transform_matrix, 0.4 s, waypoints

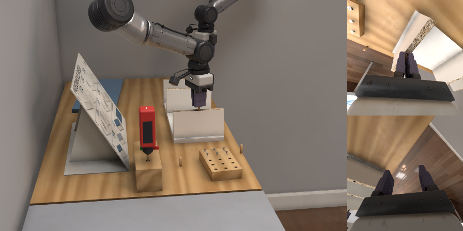R 140 -252 939, 1 0 -100, 3 -100 0, 60. L -165 190 917, 0 -1 -100, 92 -40 0, 6. Base. Camera -1131 1452 1477, 61 -71 -36, -76 -65 -1
right matrix: 1.000 0.031 0.006 0.140 0.031 -1.000 0.004 -0.252 0.006 -0.004 -1.000 0.939; gripper: 0.060
left matrix: 0.396 0.918 0.002 -0.165 0.918 -0.396 -0.008 0.190 -0.006 0.005 -1.000 0.917; gripper: 0.006
base: 0.000 0.000 0.000

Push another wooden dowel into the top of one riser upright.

right matrix: 0.999 0.031 0.007 0.140 0.031 -1.000 0.004 -0.251 0.007 -0.004 -1.000 0.939
left matrix: 0.398 0.918 0.003 -0.159 0.918 -0.398 0.000 0.191 0.001 0.003 -1.000 0.914; gripper: 0.000
